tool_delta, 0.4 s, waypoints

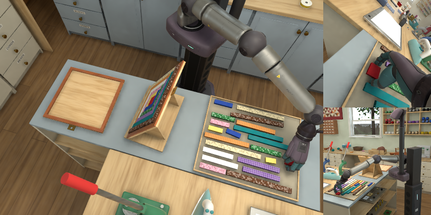R 556 991 259, 0 100 0, -29 0 -96, 52, tips 15 13 124, 24 80 125, 6 80 125, -10 40 66, -21 39 59. Base. Camera 1894, 1 89 45, 100 -1 0

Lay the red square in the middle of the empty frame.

R500500497500500501486t500507500i500491500m500491500r500500500l500500500 B500500500
